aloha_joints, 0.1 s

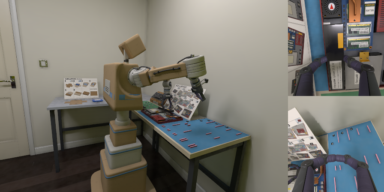R joints 118 62 -100 120 -66 -11 -108, 489 -320 213, 62 16 -77, -15 -93 -32, 0, tips 0 -6 129, 0 4 129. L joints 98 -7 -106 58 -73 18 156, 443 28 52, -3 -12 -99, -100 2 3, 39, tips 0 26 145, 0 -29 146. Torso joints 449. Base. Camera -288 -981 400, 43 88 -19, 90 -43 4
[1.711, -0.120, -1.842, 1.008, -1.280, 0.310, 2.716, 0.31, 0.000, 0.026, 0.145, 0.000, -0.029, 0.146, 2.062, 1.087, -1.753, 2.088, -1.147, -0.189, -1.877, 0.00, 0.000, -0.006, 0.129, 0.000, 0.004, 0.129, 0.449, 0.000, 0.000, 0.000]

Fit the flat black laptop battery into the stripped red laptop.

[1.708, -0.123, -1.844, 1.005, -1.279, 0.309, 2.715, 0.19, 0.000, -0.004, 0.132, 0.000, 0.017, 0.122, 2.061, 1.087, -1.753, 2.089, -1.147, -0.190, -1.877, 0.00, 0.000, 0.010, 0.117, 0.000, -0.020, 0.109, 0.449, 0.000, 0.000, 0.000]
